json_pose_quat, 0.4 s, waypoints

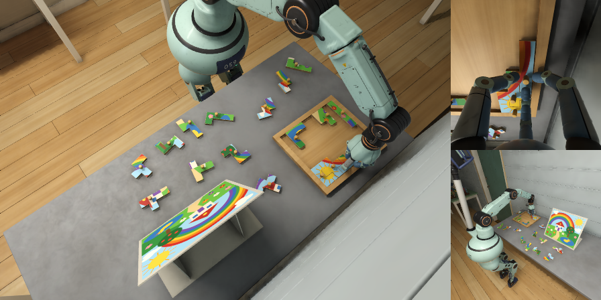R 645 29 39, -1 -1 -100, 86 -50 0, 26, tips 0 -21 146, 18 11 146, -18 10 147. Base. Camera 679 -517 932, -34 25 -91, 63 78 -2
{"arm": {"position": [0.645, 0.029, 0.039], "rotation": [0.004, 0.867, 0.499, -0.005], "gripper": 0.026, "thumb": [0.000, -0.021, 0.146], "index": [0.018, 0.011, 0.146], "middle": [-0.018, 0.010, 0.147]}, "base": [0.000, 0.000, 0.000]}

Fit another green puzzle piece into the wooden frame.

{"arm": {"position": [0.634, 0.033, 0.072], "rotation": [0.002, 0.868, 0.497, -0.007]}}
